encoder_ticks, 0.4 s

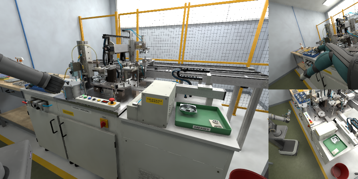R joints -17 -6 1 133 89 81 -62, 249 289 297, -68 65 -34, 58 76 28, 81, tips 13 -10 103, 18 89 104, 3 89 105. Torso joints 530. Base. Camera 309 -494 470, 54 77 -34, 82 -57 0
1854,1977,2061,3561,3065,2968,1344,81,13,-10,103,18,89,104,3,89,105,530,0,0,2048

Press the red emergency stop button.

1864,1991,2055,3537,3056,2930,1336,63,13,4,105,18,76,106,3,77,105,530,0,0,2048
